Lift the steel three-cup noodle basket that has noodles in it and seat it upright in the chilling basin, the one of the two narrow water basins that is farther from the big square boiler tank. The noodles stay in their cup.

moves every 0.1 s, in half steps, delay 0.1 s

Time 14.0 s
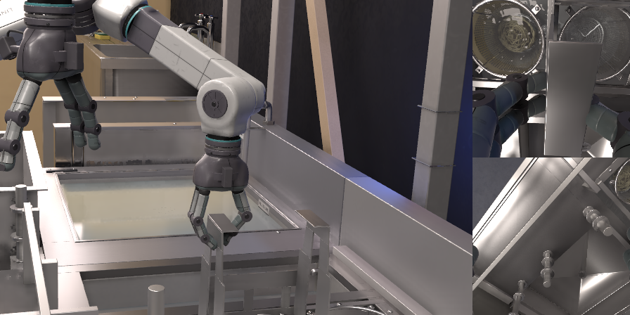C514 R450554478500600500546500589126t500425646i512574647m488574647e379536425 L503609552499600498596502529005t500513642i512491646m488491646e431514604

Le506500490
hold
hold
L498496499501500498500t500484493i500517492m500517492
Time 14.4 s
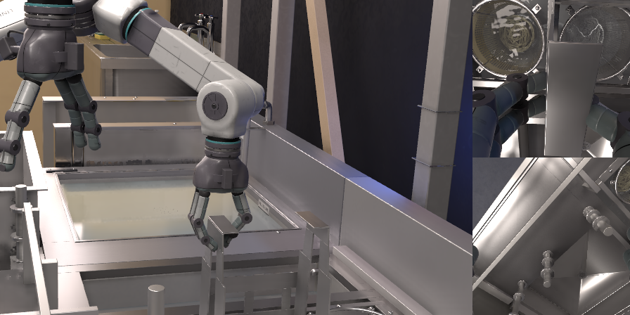C514 R450554478500600500546500589126t500425646i512574647m488574647e379535425 L503610553499600498596502529005t500513642i512491646m488491646e431514605

Lt500493497i500508497m500508497
L498494499t500501500i500499500m500499500
Lt500503500i500498500
Lt500503500i500498500m500498500
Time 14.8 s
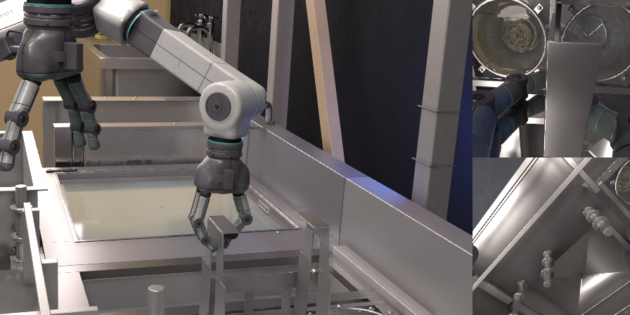C514 R450554478500600500546500589126t500425646i512574647m488574647e379535425 L503610553498600497596503529008t500514642i512489646m488490646e432515605

L496494500t500502500i500498500m500498500
Lt500504501i500496500m500496500
Lt500514502i500485500m500485500
Lt500524503i500481501m500480501
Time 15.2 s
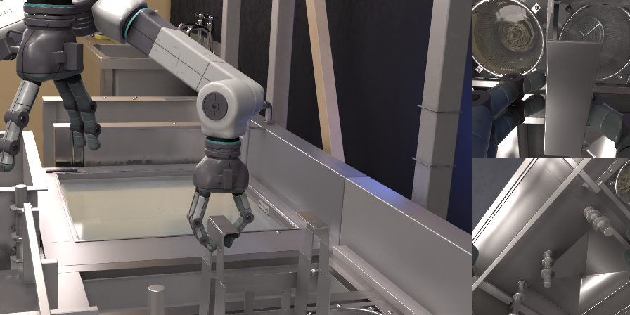C514 R450554478500600500546500589126t500425646i512574647m488574647e379536425 L503610553499600498596501529015t500518643i512486646m488487646e431514605

Lt500524502i500480500m500480500
Lt500512501i500487500m500487500
Lt500502500
Li500495500m500495500
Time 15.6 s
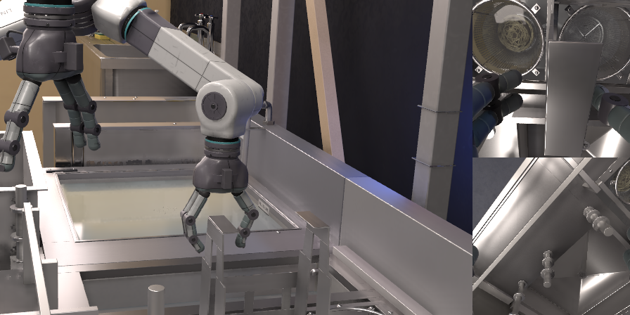C514 R450554478500600500546500589126t500425646i512574647m488574647e379536425 L503610553500600498596501529059t500541645i512466646m488466646e431514605

L502486501t500501500i500494500m500494500
L509474504t500500501i500497500m500497500
L508458501t500505500i500493500m500493500
L501446498t500501500i500498500m500498500
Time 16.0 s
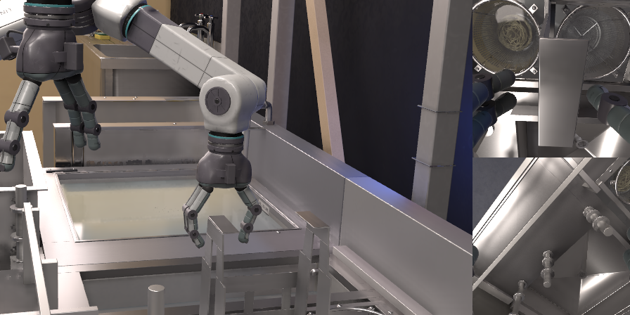C514 R450554478500600500546500589126t500425646i512574647m488574647e379536425 L505606553500600498596501529064t500541646i512460646m488460646e431513604

L495428496t500506500i500493500m500493500
L491414496t500502500i500499500m500499500
L470408499t500507500i500494500m500494500
L444412505t500502500i500498500m500499500
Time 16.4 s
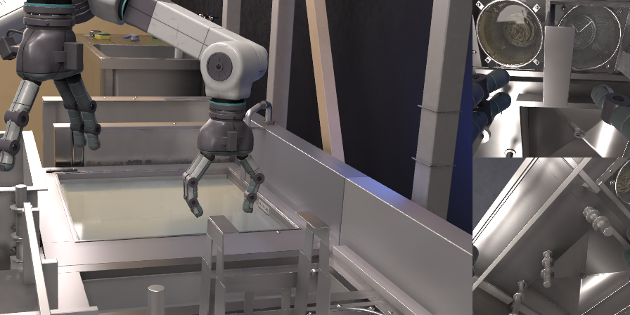C514 R450554478500600500546500589126t500425646i512574647m488574647e379535425 L504591552500600498596501529072t500545646i512456647m488456646e428509605

L429424510t500506500i500493500m500493500
L422438512t500510500i500489500m500489500
L431456511501500503500t500515500i500485500m500484500
L445470508t500517500i500483500m500483500
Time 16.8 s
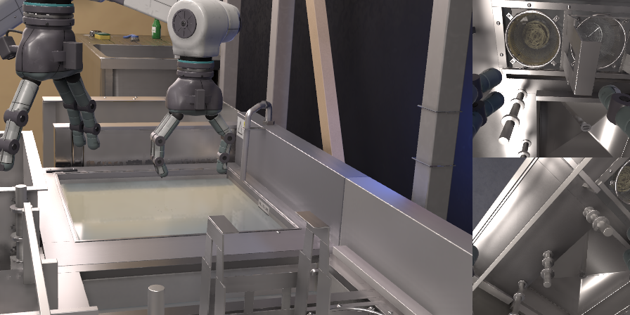C514 R450554478500600500546500589126t500425646i512574647m488574647e379535425 L489577555500600498596500529090t500554646i512447647m488447647e418502614

L467484502t500518500i500487501m500482500
Lt500512500i500487500
L496496500
Lt500502500
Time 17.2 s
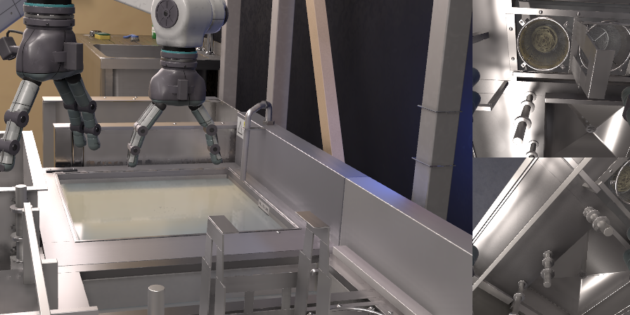C514 R450554478500600500546500589126t500425646i512574647m488574647e379536425 L484575555499600498596501529126t500574646i512428647m488427647e413501618

hold
hold
hold
L496498499
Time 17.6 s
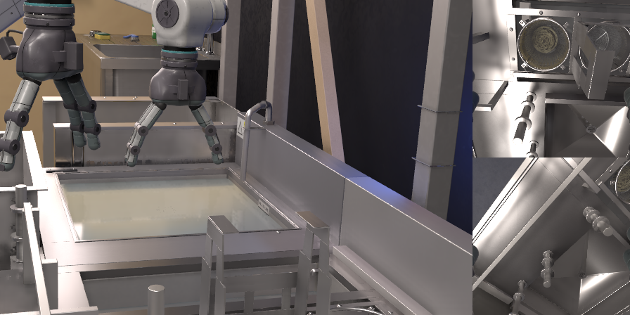C514 R450554478500600500546500589126t500425646i512574647m488574647e379535425 L484575556499600498596501529126t500575646i512426647m488426647e413501618

hold
hold
hold
hold
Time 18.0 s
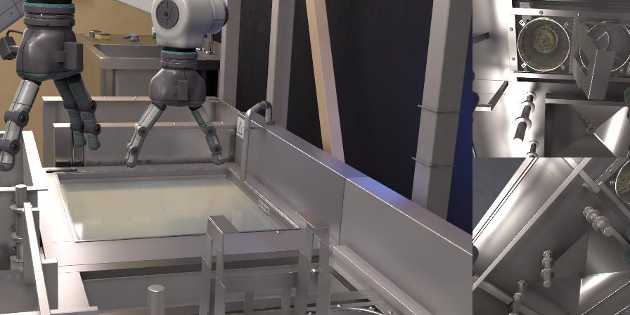C514 R450554478500600500546500589126t500425646i512574647m488574647e379535425 L484575555499600498596501529126t500575646i512426647m488426647e413501618

hold
hold
hold
hold
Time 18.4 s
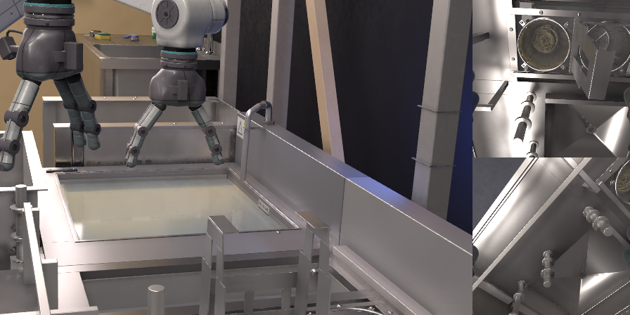C514 R450554478500600500546500589126t500425646i512574647m488574647e379535425 L484575555499600498596501529126t500575646i512426647m488426647e413501618

hold
hold
hold
hold
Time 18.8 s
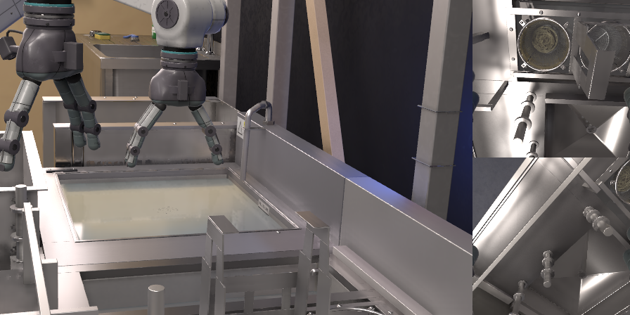C514 R450554478500600500546500589126t500425646i512574647m488574647e379535425 L484575555499600498596501529126t500575646i512426647m488426647e413501618

hold
hold
hold
hold
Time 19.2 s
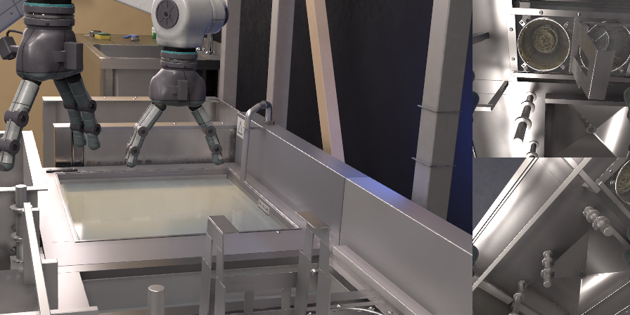C514 R450554478500600500546500589126t500425646i512574647m488574647e379535425 L484575555499600498596501529126t500575646i512426647m488426647e413501618

done
